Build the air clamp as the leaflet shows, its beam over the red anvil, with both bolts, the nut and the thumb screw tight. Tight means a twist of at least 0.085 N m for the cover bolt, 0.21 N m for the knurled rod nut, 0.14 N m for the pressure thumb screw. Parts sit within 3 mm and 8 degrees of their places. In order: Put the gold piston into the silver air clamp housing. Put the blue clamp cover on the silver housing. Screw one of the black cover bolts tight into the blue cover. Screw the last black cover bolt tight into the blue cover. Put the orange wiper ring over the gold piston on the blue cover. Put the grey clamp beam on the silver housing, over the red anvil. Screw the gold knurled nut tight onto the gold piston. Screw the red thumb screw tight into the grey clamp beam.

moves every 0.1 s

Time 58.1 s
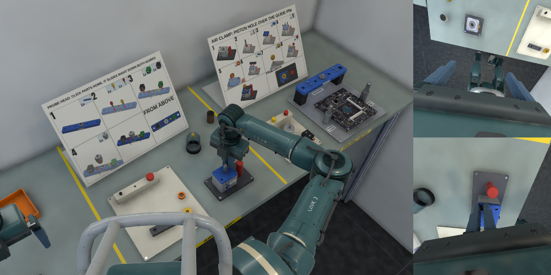C549 R515734423500600500577500437008e570671373 L408666317500600500581500558110e367632258

R500500500500555500500e500496501
R500500500500555500500
R500500500500555500500
R500500500500555500500
R500500500500555500500
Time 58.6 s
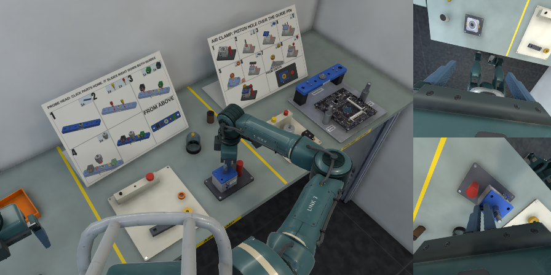C549 R515734424500600500484500401008e570670373 L408666317500600500581500558110e367632258

R500500500500555500500
R500500499500554500500
R500500499500555500500
R500500499500555500500
R500500499500554500500e501497500
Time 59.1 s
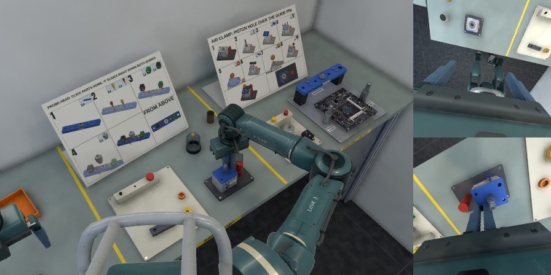C549 R515734424500600500407500464008e570671373 L408666317500600500581500558110e367632258

R500500499500555500500
R500500499500555500500
R500500499500555500500
R500500499499555500500
R499500499499554501500
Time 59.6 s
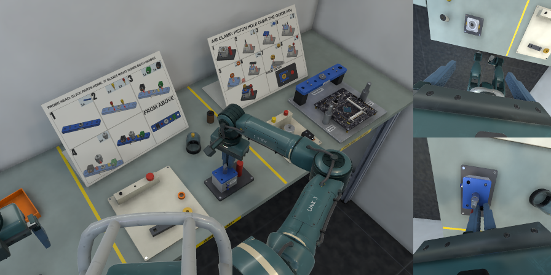C549 R515734424500600500422500562008e570671373 L408666317500600500581500558110e367632258

R499500499500554500500
R499500499500555500500e500496501
R499500499500555500500
R499500499500554500500
R499500499500542501500
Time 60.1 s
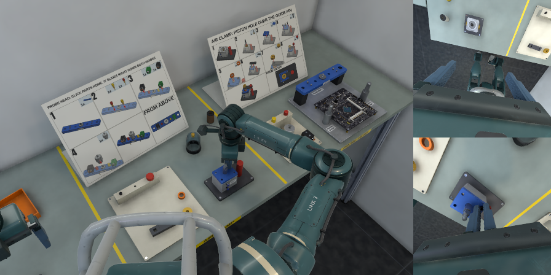C549 R515734424501600500511500599008e570670373 L408666317500600500581500558110e367632258

R499500499500520501500
hold
hold
R499500500500500500514
R499500500500500500505
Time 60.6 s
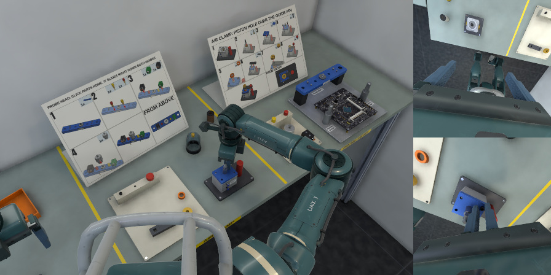C549 R515734424500600501521499598017e570670373 L408666317500600500581500558110e367632258

R500500500500496500500
R500497500500476500500
R500495500500456500500
R500496500500447500500
R501499500500446500500
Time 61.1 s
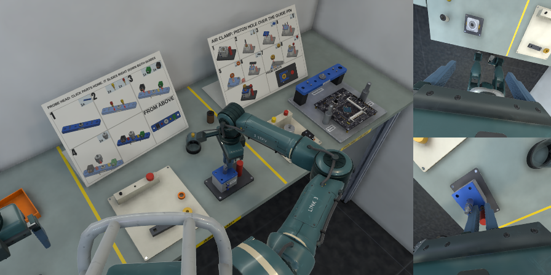C549 R515733423500600500457500590013e570670373 L408666317500600500581500558110e367632258

R501500500500445500500
R500500500500445500500e501497500
R500500500500446500500
R499500500500445500500
R500500500500445500500
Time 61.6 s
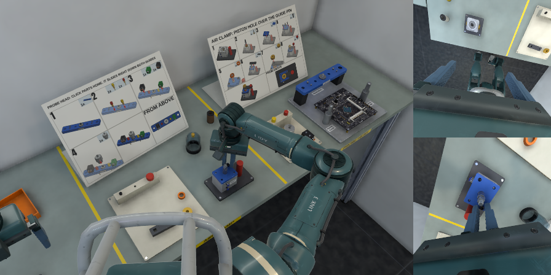C549 R515733423500600500400500509013e570670373 L408666317500600500581500558110e367632258

R500500500500445500500
R500500500500445500500
R500500500500445500500
R500500500500445500500e501497500
R500500500500445500500
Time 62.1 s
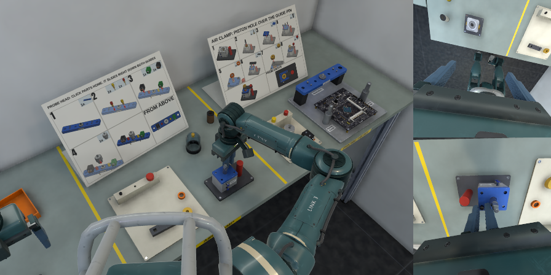C549 R515733423500600500442500418013e570670373 L408666317500600500581500558110e367632258

R500500500500446501500
R500500500500446500500
R500500500500445500500
R500500500500445500500
R500500500500445500500
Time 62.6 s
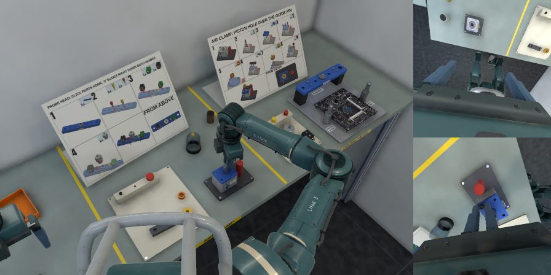C549 R515733423500600500541500409013e570670373 L408666317500600500581500558110e367632258

R500500500500445500500e501497500
R500500500500446500500
R500500500500446500500
R500500500500445500500
R500500500500445500500
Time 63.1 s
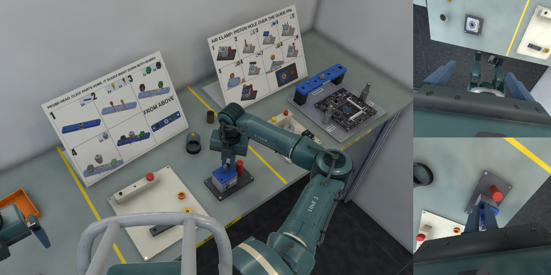C549 R515733423500600500599500489013e570670373 L408666317500600500581500558110e367632258

R500500500500445500500
R500501500500448500500
R500503500500468500500
R500505500
hold
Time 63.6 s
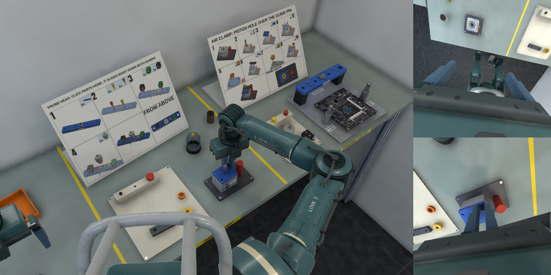C549 R515734423500600500588500547013e570671373 L408666317500600500581500558110e367632258

hold
R500500500500500500500
hold
R500500500500500500487
hold
hold
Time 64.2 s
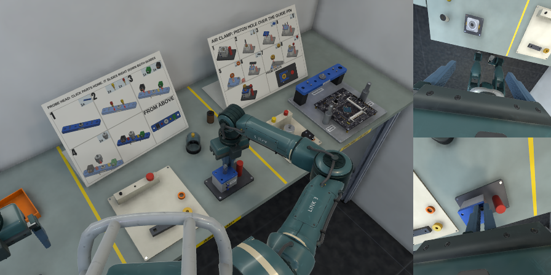C549 R515734423500600500588500547009e570671373 L408666317500600500581500558110e367632258

hold
R500500500500504500500
R500500500500524500500e499495502
R500500500500545500500
R500500500500554500500
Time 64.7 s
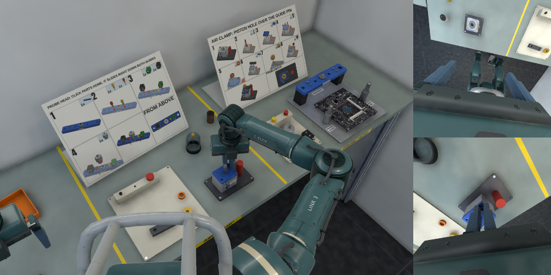C549 R515734423500600500600500503009e570670373 L408666317500600500581500558110e367632258

R500500500500556500500
R500500500500557500500
R500500500500557500500
R500500500500557500500
R500500500500557500500
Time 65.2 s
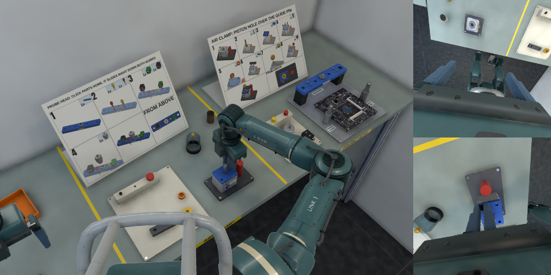C549 R515734423500600500550500413009e570671373 L408666317500600500581500558110e367632258

R500500500500557500500
R500500500500557500500e500496501
R500500500500556500500
R500500500500557500500
R500500499500557500500
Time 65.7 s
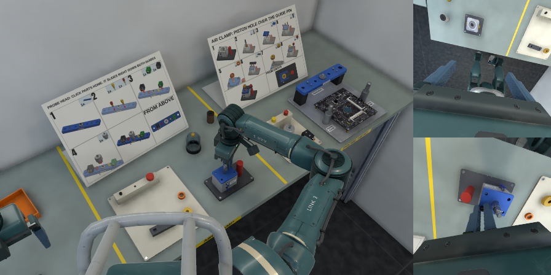C549 R515734424500600500447500415009e570670373 L408666317500600500581500558110e367632258

R500500499500556500500
R500500499500557500500
R500500499500557500500
R500500499500557500500
R500500499500556500500
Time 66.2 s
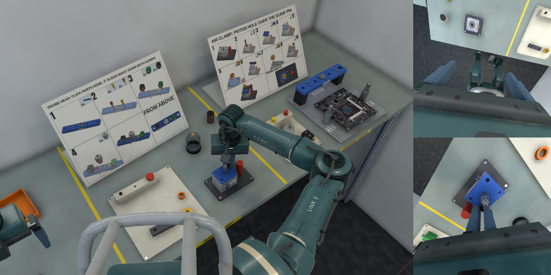C549 R515734423500600500400500506009e570671373 L408666317500600500581500558110e367632258

R500500499500557500500e501497500
R500500500500557500500
R500500500500557500500
R500500500500557500500
R500500500500557500500
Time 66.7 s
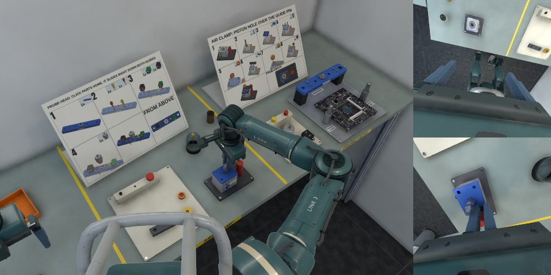C549 R514734423500600501458500591009e570671373 L408666317500600500581500558110e367632258

R501500500499553500500
R501500500499533500500
R500500499500512500500
hold
hold
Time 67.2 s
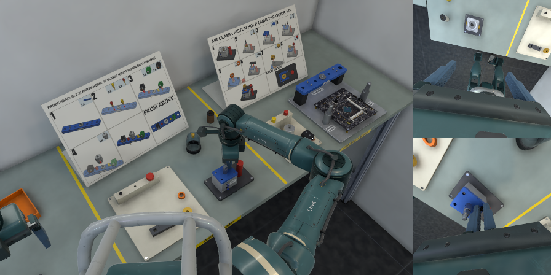C549 R515734424500600500497500600008e570671373 L408666317500600500581500558110e367632258

R500500499500500500514
R500500499500500500505
R500499500
hold
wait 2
R500497499500499500500
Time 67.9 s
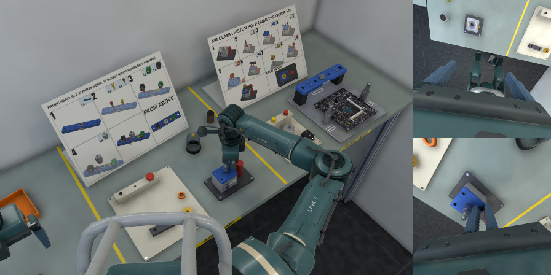C549 R515734424500600500497500600013e570671373 L408666317500600500581500558110e367632258

R500488499500495500500
R499477499500489500500
R495464499500479500500e499489501 Le500500500
R491454498500471500500
R484450496500467500500
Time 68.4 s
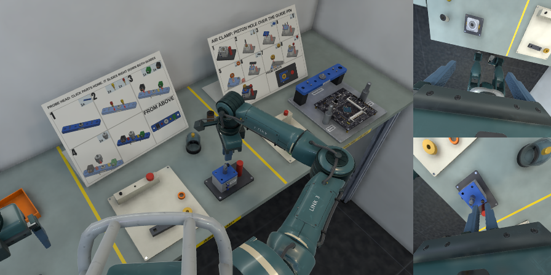C549 R513719423500600501467499595013e570667373 L408666317500600500581500558110e367632258

R477452493499466500500
R470457492499466500500
R464462491500466500500
R458469489500466500500
R454475487500466500500
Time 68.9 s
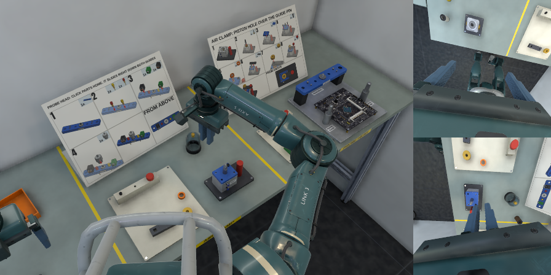C549 R495697418500600500417500555013e557661379 L408666317500600500581500558110e367632258

R451482487500466500500e463486511
R449489487500466500500
R447496486500466500500
R448503486500466500500
R449509487500466501500
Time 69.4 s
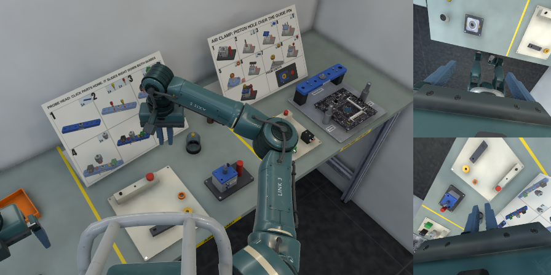C549 R467692410501600500400501493013e535656384 L408666317500600500581500558110e368632258

R450515488500466501500
R452522488500466501500
R455529488500466501500
R460536490501466500500
R465541491501466500500
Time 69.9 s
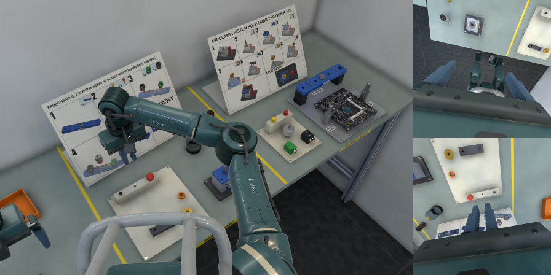C549 R442705404501600500425500433013e513661384 L408666317500600500581500558110e367632258

R472545493500466501500
R479548495500467501500
R486547497500469501500
R492542498500473501500
R497531499500480501500
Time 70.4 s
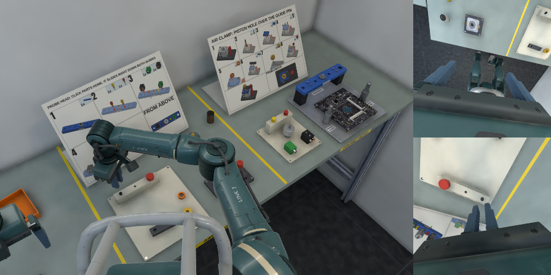C549 R431730401500600500476500403013e504672382 L408666317500600500581500558110e367632258

R499519500500488500500
R500509501501494500500
hold
R500500500
hold
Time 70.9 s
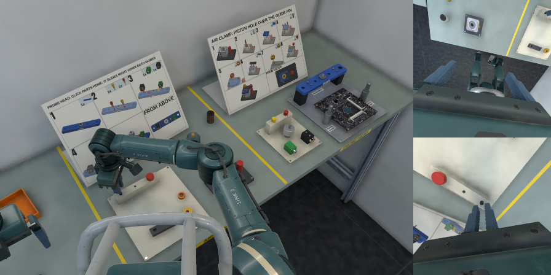C549 R431735401500600501488501401013e504675382 L408666317500600500581500558110e367632258

R500500500499500500511
hold
hold
hold
R500501500
R500506500
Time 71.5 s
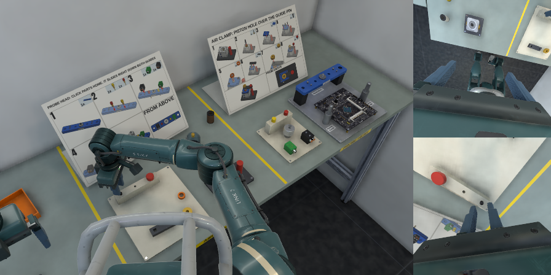C549 R431735401500600500488500401024e503675382 L408666317500600500581500558110e367632258

R500511501
R500514501
R500514500
R500511500
R500508500
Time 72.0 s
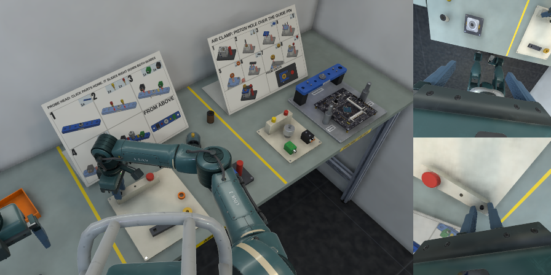C549 R431742401500600500488500401024e503678381 L408666317500600500581500558110e367632258

R500504500
hold
hold
R500501500500500500476
hold
hold
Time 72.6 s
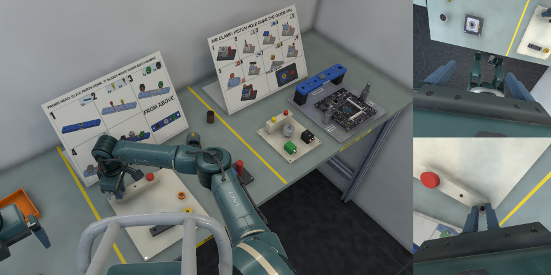C549 R431742401500600500487500401012e503678381 L408666317500600500581500558110e367632258

hold
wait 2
R500500499
R500497499
R500490500
R500483501
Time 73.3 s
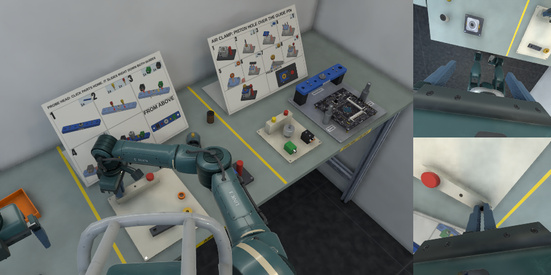C549 R431741401500600500488500401009e503678381 L408666317500600500581500558110e367632258

R500483500
R500487500
R500492500
hold
hold
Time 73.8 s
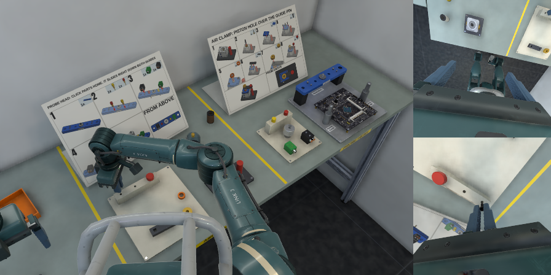C549 R431735401500600500488500401009e503675382 L408666317500600500581500558110e367632258

hold
R502491500500495500500
R506481500500488500500
R518472502500478500500
R531469504500471500500
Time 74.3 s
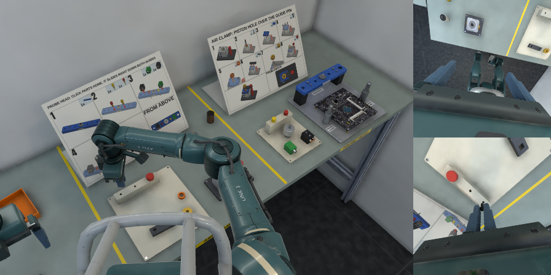C549 R436726402500600500512500401009e508671383 L408666317500600500581500558110e367632258

R542472505500467500500
R548478505500466500500
R550483505500466500500
R551487505499467499500
R552490505499467499500
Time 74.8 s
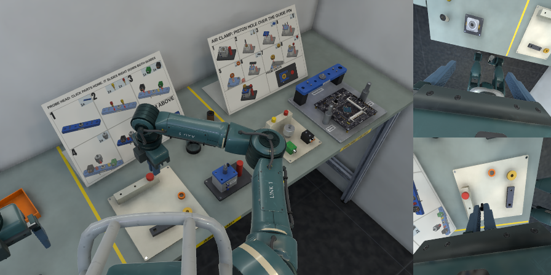C549 R463715405500600500569500427009e533667385 L408666317500600500581500558110e367632258

R553493506500466500500e549494492
R554495506500466500500e548495489
R553497505500466499500e544502487
R553499505500466499500e542502484
R553501506500466499500
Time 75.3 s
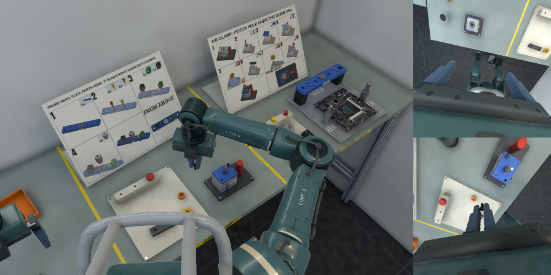C549 R492714408500600500599500483009e559666379 L408666317500600500581500558110e367632258

R553504506500466500500
R549510505499466499500
R532521503500469499500
R514530502500474500500
R504528501500481500500
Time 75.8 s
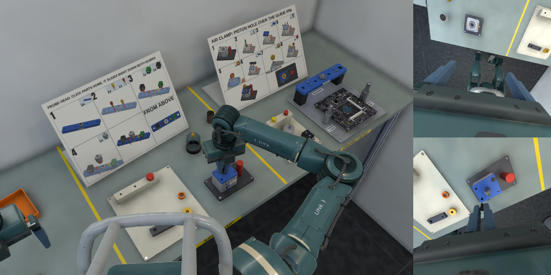C549 R510724410500600500592500539009e574669370 L408666317500600500581500558110e367632258

R500518500500488500500
R499509500
hold
R500500500
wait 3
R500503501
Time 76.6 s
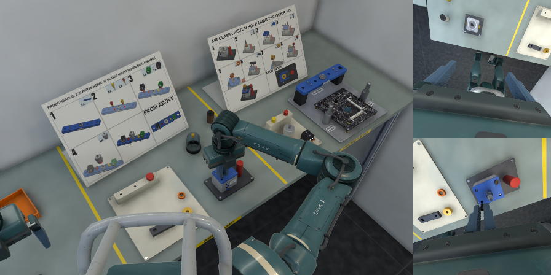C549 R510727410500600500589500545009e574670370 L408666317500600500581500558110e368632258

R499506501
R499508501
R500508500
R500507500500499500500
R500506500
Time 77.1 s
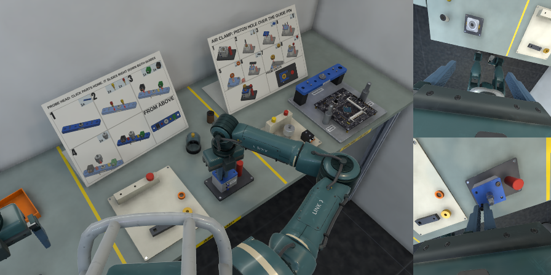C549 R510731410500600500589500546009e574671370 L408666317500600500581500558110e368632258

hold
hold
hold
R500502500
R500505500
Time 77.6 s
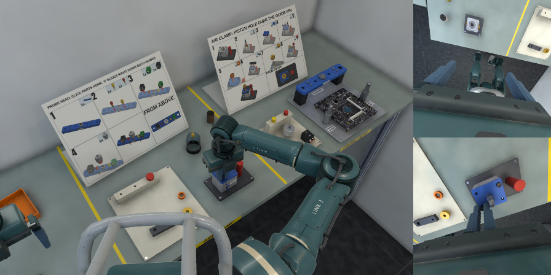C549 R510732410500600500589500546009e574671371 L408666317500600500581500558110e368632258

R500506500
R500504500
R500502500
hold
hold
R500502501500523500500
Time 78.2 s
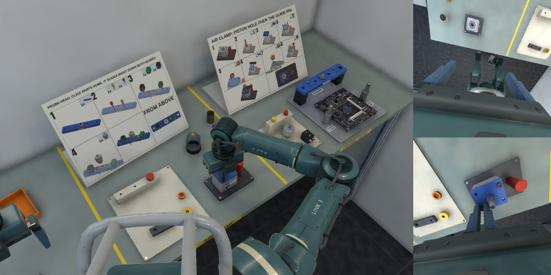C549 R510734410500600500591500542009e573671371 L408666317500600500581500558110e368632258

R500502501500547500500
R500502501501555500500
R500502500501555500500e501497500
R500502500500555500500
R500502500500555500500
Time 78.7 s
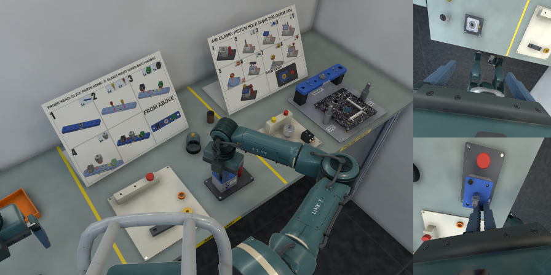C549 R510734410500600500583500444009e574671371 L408666317500600500581500558110e367632258

R500502500500555500500
R500502500500556500500
R500502500500555500500
R500502500500555500500
R500502499500555500500
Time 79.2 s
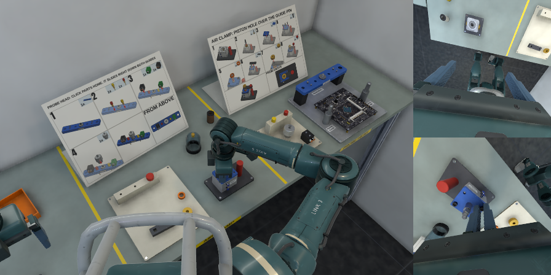C549 R510734410500600500494500400009e573672371 L408666317500600500581500558110e367632258

R500502499500555500500e501498500
R500502499500555500500
R500502499500555500500
R500502499500555500500
R500502499500555500500
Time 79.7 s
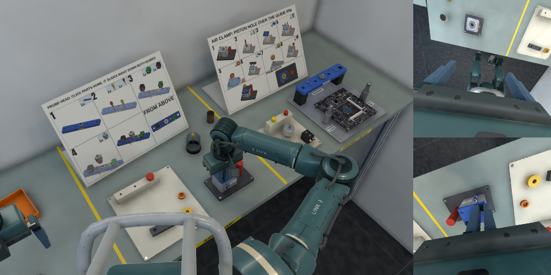C549 R510734410500600500411500455009e573672371 L408666317500600500581500558110e368632258

R499502499500555500500
R499502499500555500500
R499502499500556501500e499498501
R499502499500556501500
R499502499500555501500
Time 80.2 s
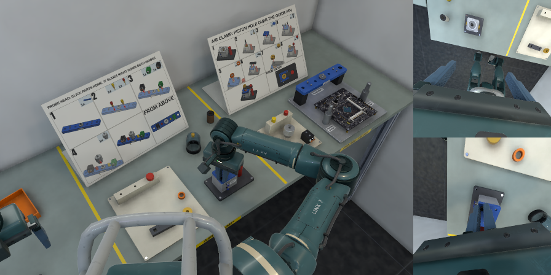C549 R510734410500600501416500554009e573671371 L408666317500600500581500558110e367632258

R499502499500555500500
R499502500499555500500
R499502500499555501500
R499502500500555501500
R499502500500552500500e501498500
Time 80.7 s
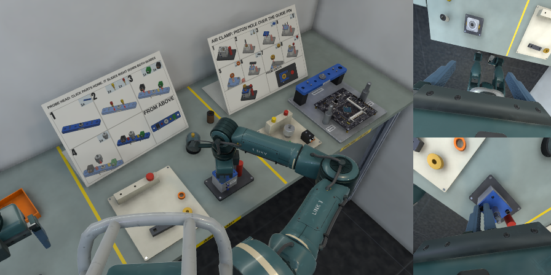C549 R510734410500600500504500600009e573672370 L408666317500600500581500558110e367632258

R499502500500532500500
R499502500500511500500
hold
hold
R499502500500500500515
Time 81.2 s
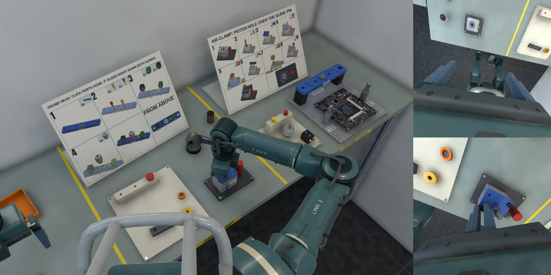C549 R510734410500600500522500597009e573671371 L408666317500600500581500558110e367632258

R499502500500500500504
hold
hold
R500500500500496501500
R500497500500477500500
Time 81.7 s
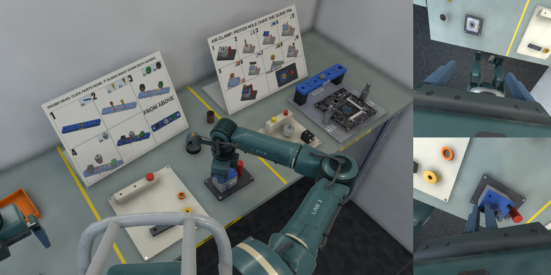C549 R509734410500600500516500599013e573672371 L408666317500600500581500558110e367632258

R500495500500456500500
R500496500500447500500
R501499500500446500500
R500500500500445500500
R500500500500445500500
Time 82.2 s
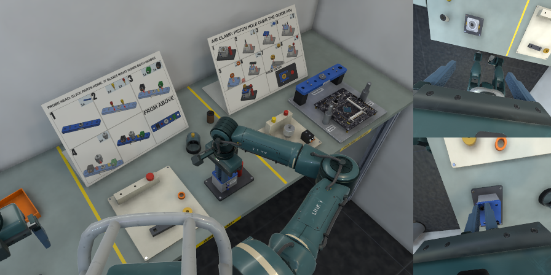C549 R509733410500600500425500567013e574672370 L408666317500600500581500558110e368632258

R500500500500445500500e500495501
R500500500500445500500
R500499500500445500500
R500500500500445500500
R500500500500445500500
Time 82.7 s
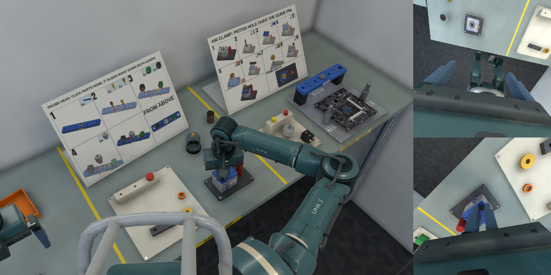C549 R509733410500600500405500469013e573671371 L408666317500600500581500558110e367632258

R500500500500445500500
R500500500500445500500
R500500500500445500500
R500500500500445500500
R500500500500446500500
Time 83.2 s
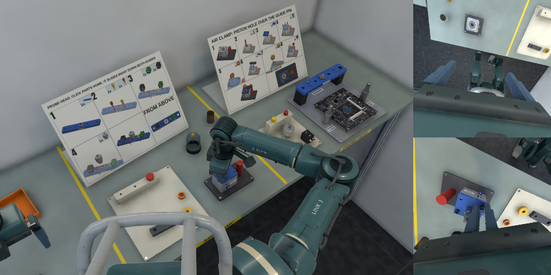C549 R509733410500600500479500402013e573672371 L408666317500600500581500558110e367632258

R500500500500445500500e501497500
R500500500500445500500
R500500500500445500500
R500501500500445500500
R500500500500445500500
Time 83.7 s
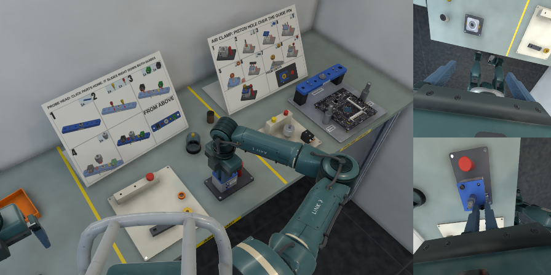C549 R509733410500600500574500432013e574671371 L408666317500600500581500558110e367632258

R500500500500446500500
R500500500500446500500
R500500500500445500500
R500500500500445500500e500496501
R500500500500449499500
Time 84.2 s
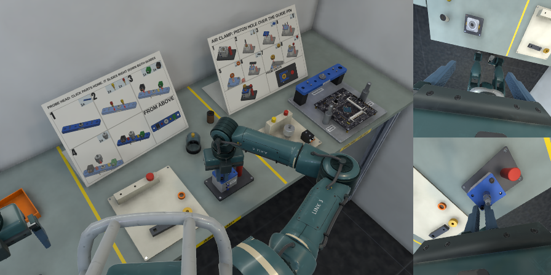C549 R509733410500600500596500528013e574671370 L408666317500600500581500558110e367632258

R500501501500468500500
R500503500
hold
hold
hold
R500501500500500499487
